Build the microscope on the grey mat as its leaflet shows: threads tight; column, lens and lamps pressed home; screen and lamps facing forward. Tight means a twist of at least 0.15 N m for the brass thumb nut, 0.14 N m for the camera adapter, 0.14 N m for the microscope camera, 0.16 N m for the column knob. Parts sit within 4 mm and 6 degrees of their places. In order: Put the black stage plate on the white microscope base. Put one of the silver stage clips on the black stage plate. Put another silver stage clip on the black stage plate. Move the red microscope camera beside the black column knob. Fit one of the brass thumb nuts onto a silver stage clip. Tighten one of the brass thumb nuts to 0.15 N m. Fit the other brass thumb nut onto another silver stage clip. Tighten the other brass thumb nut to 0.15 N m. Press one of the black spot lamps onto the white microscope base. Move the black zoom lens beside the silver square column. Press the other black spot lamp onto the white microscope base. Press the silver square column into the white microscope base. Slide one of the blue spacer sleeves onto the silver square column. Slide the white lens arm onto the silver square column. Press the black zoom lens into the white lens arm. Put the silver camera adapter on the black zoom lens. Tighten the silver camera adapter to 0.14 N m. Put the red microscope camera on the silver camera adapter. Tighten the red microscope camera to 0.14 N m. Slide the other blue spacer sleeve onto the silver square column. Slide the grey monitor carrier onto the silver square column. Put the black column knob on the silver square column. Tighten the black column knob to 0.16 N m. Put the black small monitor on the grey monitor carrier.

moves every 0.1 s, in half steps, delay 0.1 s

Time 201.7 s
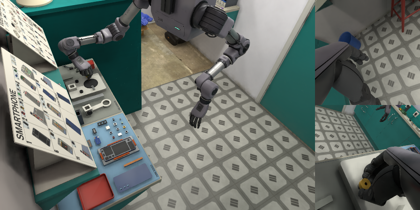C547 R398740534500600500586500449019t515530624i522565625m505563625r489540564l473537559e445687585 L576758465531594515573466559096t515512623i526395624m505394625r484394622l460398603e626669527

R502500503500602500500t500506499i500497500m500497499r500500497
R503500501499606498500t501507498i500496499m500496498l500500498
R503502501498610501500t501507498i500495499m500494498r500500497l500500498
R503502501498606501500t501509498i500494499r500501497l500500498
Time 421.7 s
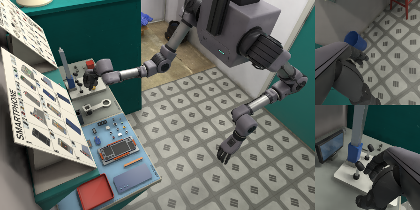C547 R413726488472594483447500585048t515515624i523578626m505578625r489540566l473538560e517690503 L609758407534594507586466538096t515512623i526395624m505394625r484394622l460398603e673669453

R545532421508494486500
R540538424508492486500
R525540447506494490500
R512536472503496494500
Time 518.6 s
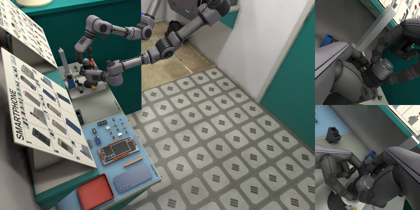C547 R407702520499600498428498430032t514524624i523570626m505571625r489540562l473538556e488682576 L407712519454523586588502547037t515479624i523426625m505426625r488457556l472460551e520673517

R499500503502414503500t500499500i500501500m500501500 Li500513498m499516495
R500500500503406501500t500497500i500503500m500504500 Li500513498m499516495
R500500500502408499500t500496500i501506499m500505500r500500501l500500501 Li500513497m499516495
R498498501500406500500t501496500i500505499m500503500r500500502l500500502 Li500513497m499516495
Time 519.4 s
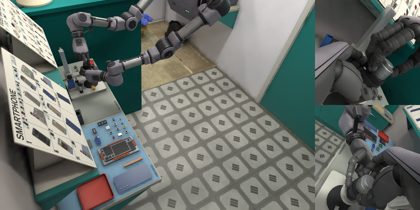C547 R406702521498600499548500413040t515521624i523575625m505575625r489540566l473538559e460662578 L407712519454523586588502547037t515479624i523426625m505427625r488457556l472460551e520673517

R500498500500446500500t500504500i500495500m500495500 Li500512498m499516495
R502498499500470500500t500503500i500495500m500495500 Li500513498m499516495
Rt500499500i500495500m500495500 Li500513497m499516495
Rt500502500i500499500m500499500 Li500513497m499516495
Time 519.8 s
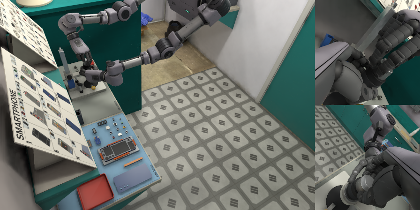C547 R406702521499600498574500433032t515523625i522570625m505570626r489540566l473538559e455650574 L407712519454523586588502547037t515479624i523426626m505426625r488457556l472460551e520673517

Rt500508498i500498499m500498499r500500499l500500499 Li500513497m499516495
R498500501500510500500t501514497i500496499m500497498r500500497l500500497 Li500513497m499516494
R498500501500536500500t501514497i500495499m500495498 Li500513497m499516494
R500500500500556500500i499494499m500494498r500500497 Li500513497m499516494
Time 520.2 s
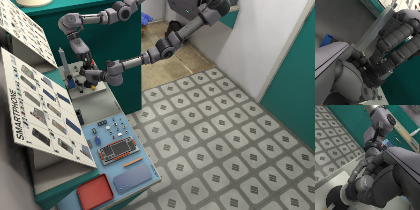C547 R406702521498600498569500428030t515525624i522570625m505570625r489540564l473538558e458656576 L407712519454523586588502547037t515479624i523426625m505426625r488457556l472460551e520673517

R502500499499570498500i499493498m500493498r500500497l500500498 Li500513498m499516495
R502500499499582498500l500500498 Li500513498m499516495
R502500499497588499500r500500497l500500498 Li500513498m499516495
R502500499497590499500r500501497l500501498 Li500513497m499516495
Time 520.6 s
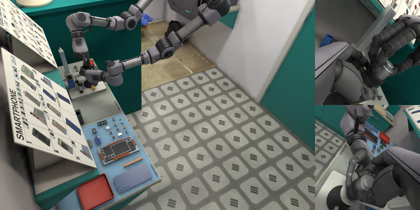C547 R406702521498600499520499402030t515525624i522569625m505569625r489540561l473538555e469674582 L407712519454523586588502547037t515478624i523426626m505426625r488457556l472460551e520673517

R500500500499592498500 Li500513497m499516495
R500500500499590498500r500501498l500501498 Li500513497m499516495
R500500500500592500500t501506499i500497500m500497499l500500499 Li500513497m499516495
R500500500500592500500t499500500i500499500m500499500r500499501l500499501 Li500513497m499516495
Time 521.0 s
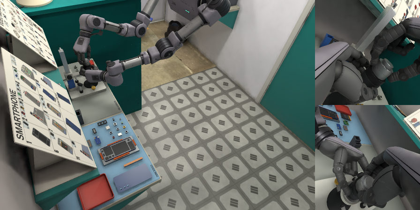C547 R406702520499600498453498412030t515525624i522569625m505569625r488541558l473539553e484682578 L407712519454523586588502547037t515478624i523426625m505426625r488457556l472460551e520673517

R502500499500550500500t500499500i500501500m500501500 Li500513497m499516494
R500502500503474501500t500499500 Li500513497m499516494
R499502503504424502500t500499500i500501500m500501500 Li500513497m499516494
R499500503503406501500t500499500i500501500m500501500 Li500513498m499516495
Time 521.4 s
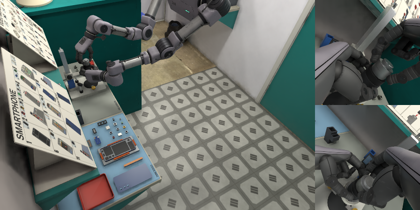C547 R406702520498600498442498418033t515523624i523571625m505571625r489540559l473538554e484682578 L407712519454523586588502547037t515479624i523426625m505426625r488457556l472460551e520673517

R500500500503404501500t500495500i500504500m500505500r500500501 Li500513498m499516495
R500500500501404502500i501505500r500500504l500500503 Li500513497m499516495
R500500500500406500500t500505500i500496500m500495500r500500507l500500505 Li500513497m499516495
R498500501502404499500t500506500i500495500m500495500l500500505 Li500513497m499516495
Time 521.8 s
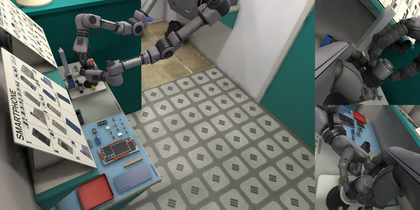C547 R406702520497600499508499400041t515519624i523575625m505575626r489540561l473538556e468673581 L407713519454523586588502547037t515478624i523426625m505426625r488457556l472460551e520673517

R498498501500424500500m500494500 Li500513497m499516495
R501496502499464498500t500499500i500495500m500499500 Li500513497m499516494
Rt500504499i500497499m500497499 Li500512498m499516495
Rt501509498i500496499m500495498r500500498l500500498 Li500513498m499516495
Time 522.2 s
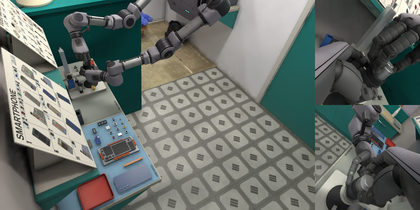C547 R406702521498600498550499413032t515523625i522569626m505570626r489540566l473538560e461664579 L407713519454523586588502547037t515479624i523426625m505426625r488457556l472460551e520673517

R500500500t501515497i500495499m500493498r500500497 Li500513498m499516495
Rl500500497 Li500513497m499516495
R500500500500520500500t502520494i499490497m500490496r500500497 Li500513497m499516495
R500500500499558498500t503529490i499485496m500485494r500500497l500500498 Li500513497m499516495
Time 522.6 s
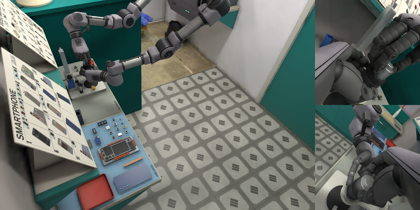C547 R406702521498600499548500412029t515526624i522569626m505570626r489540563l473538557e462666580 L407712519454523586588502547037t515479624i523426625m505426625r488457556l472460551e520673517

R502500499499584498500t503530489i499485495l500500498 Li500513497m499516494
R502500499497590499500t504530489i499484496m500484494r500500497l500500498 Li500513497m499516495
R500500500498572501500m500483494l500500498 Li500513497m499516495
R497498499500536500500t508531489i499486496r500501497l500501498 Li500513497m499516495
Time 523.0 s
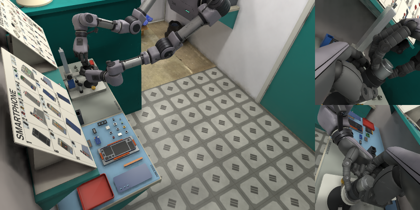C547 R407702520499600498491498400028t511526624i522568625m505570625r489540560l473538555e475679582 L407712519454523586588502547037t515478624i523426625m505426625r488457556l472460551e520673517

Li500514497m499517494
R497500502 Li500514497m499517494
Rt510531488r500501498l500501498 Li500513497m499517494
R498500501t505516496i499493498m500491497r500500499l500500499 Li500513497m499517494
R500498500500500500500t499500500i500499500m500499500r500500501l500500501 Li500513497m499517494
R500498500499500498500t500499500i500501500m500501500 Li500513497m499516494
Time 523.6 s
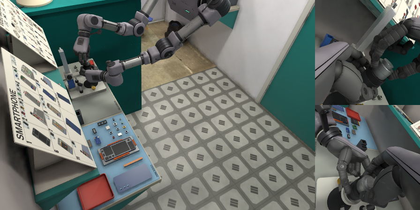C547 R407702520499600498482498402029t510525624i522568625m505570626r488542556l473539552e476679581 L407712519454523586588502547037t515478624i523426625m505426625r488457556l472460551e520673517

Rl500500501 Li500513497m499516494
Rt501500500i500501500m500501500 Li500513497m499516494
Rt501500500i500501500m500501500 Li500513498m499516495
R502498499t501496500i500505500m500505500 Li500513498m499516495
R502496499t503491500i501509500m500507500r500499504l500499503 Li500513498m499516495
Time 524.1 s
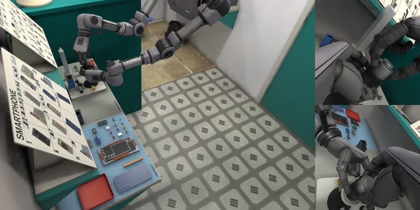C547 R407702520499600498482498402033t510523624i523570625m505572626r488541558l473539553e476679582 L407713519454523586588502547037t515478624i523426625m505426625r488457556l472460551e520673517

R502488499t504490500i501511500m500509500r500499505l500499504 Li500513497m499516495
R501478502t503494500i501506500m500505500r500499506l500499505 Li500513497m499516495
R500470500t502498500i500502500m500501499r500500504 Li500513497m499516495
R500464500i500499500r500500503l500500502 Li500513497m499516495
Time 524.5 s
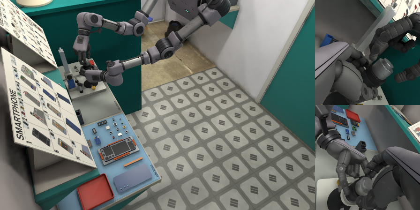C547 R407698520499600498482498402052t514514624i523580626m505581626r489540563l473538558e475678581 L407713519454523586588502547037t515478624i523426625m505426625r488457556l472460551e520673517

R500470500 Li500513497m499516495
Rl500500501 Li500513497m499516495
Li500513497m499516494
Li500513497m499516494
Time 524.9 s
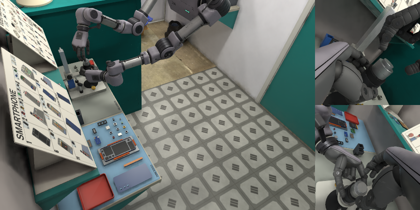C547 R407693520500600498482498402051t515514624i523579626m505580625r489540566l473538559e474677580 L407713519454523586588502547037t515478624i523426625m505426625r488457556l472460551e520673517

Li500513498m499516495
R498492508500498500500t500497500i500504500m500503500 Li500513498m499516495
R491476524503492501500t500493500i501507500m500507500 Li500513497m499516495
R481476543505482501500t500491500i501509500m500509500 Li500513497m499516495
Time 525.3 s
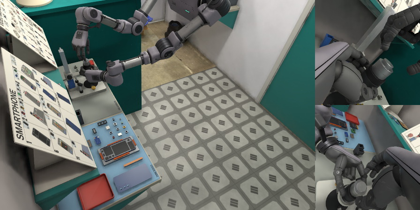C547 R406691523499600499485498401056t515512624i524583626m505582625r489540566l473538560e472676581 L407713519454523586588502547037t515478624i523426625m505426625r488457556l472460551e520673517

R473494566505472501500 Li500513497m499516495
R472520580504466500500 Li500513497m499516495
R473544582504464500500 Li500513497m499516495
R482564573503466498500 Li500513497m499516494
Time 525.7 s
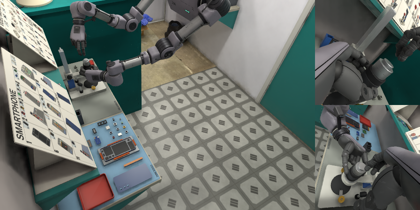C547 R400694539498600502509502400069t515505624i524589626m505589625r489540566l473538560e463676593 L407713519454523586588502547037t515478624i523426625m505426625r488457556l472460551e521673517

R486578568502468496500 Li500513498m499516495
R488584567501470497500 Li500513498m499516495
R489582566499470498500 Li500513497m499516495
R492580567499472498500 Li500513497m499516495
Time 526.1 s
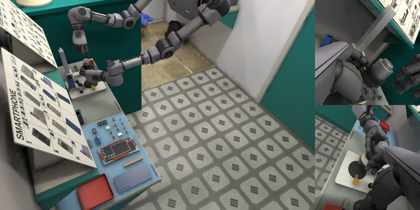C547 R398712553499600503532503405069t515505624i524589626m505589625r489540566l473538560e460677604 L407713519454523586588502547037t515478624i523426625m505426625r488457556l472460551e520673517

R491582569497474499500 Li500513497m499516495
R495570556496480500500 Li501513497m499516495
R499558538497486499500 Li501513497m499516495
R500538516 Li501513497m499516495
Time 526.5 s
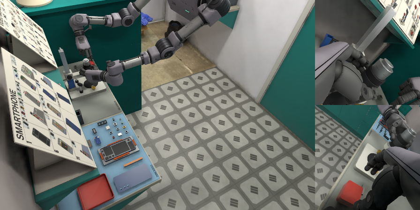C547 R397727565500600500547500412069t515505624i524589626m505589625r489540566l473538560e458676610 L407713519454523586588502547037t515478624i523426625m505426625r488457556l472460551e520673517

R499514505500498500500 Li501513498m499516495
Li501513498m499516495
Li501513498m499516495
Li501513497m499516495
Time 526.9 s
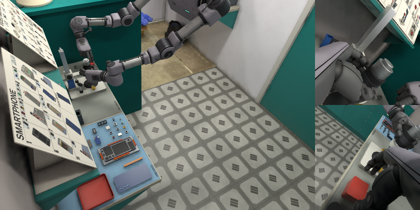C547 R396729566500600500547500412069t515505624i524589626m505589625r489540566l473538560e457676610 L407713519454523586588502547037t515478624i523426625m505426625r488457556l472460551e520673517

Li501513497m499516495
R499512498 Li501513497m499516495
R501530497 Li501513497m499516495
R501540497 Li501513497m499516495
R499540498500498500500 Li501513497m499516495
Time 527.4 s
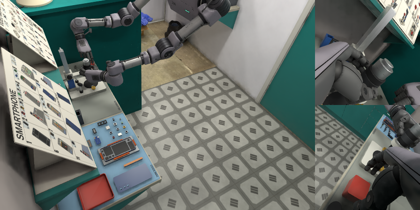C547 R396733566500600500547500412069t515505624i524589626m505589625r489540566l473538560e457675609 L407713519454523586588502547037t515478624i523426625m505426625r488457556l472460551e520673517

R499534498t500504500i500497500m500496500 Li501513498m499516495
R501526497t500505500i500496500m500495500 Li501513498m499516495
R502518499i500496500m500495500 Li501513498m499516495
Rt500504500i500496500m500495500 Li501513497m499516495
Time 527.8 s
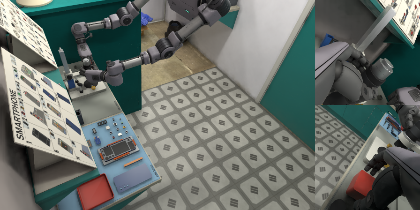C547 R396740565500600500548500412062t515508624i524586626m505585625r489540566l473538560e456673606 L407713519454523586588502547037t515478624i523426625m505426625r488457556l472460551e520673517

Rt500504500i500495500m500495500 Li501513497m499516495
Rt500504500m500495500 Li501513497m499516495
Rt500504500i500495500m500495500 Li501513497m499516495
Rt500504500i500495500m500495500 Li501513497m499516495
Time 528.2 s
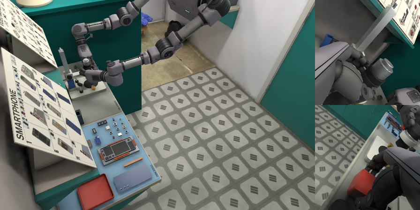C547 R396741565500600500548500412053t515513624i524581626m505579625r489540566l473538560e456674606 L407713519454523586588502547037t515478624i523426625m505426625r488457556l472460551e520673517

Rt500504500i500495500m500495500 Li501513497m499516495
Rt500504500i500495500m500495500 Li501513498m499516495
Rt500499500i500495500m500501500 Li501513498m499516495
Rt501505499i500497499m500498499 Li501513498m499516495
Rt501518497i499492499m500492498r500500498l500500498 Li501513497m499516495
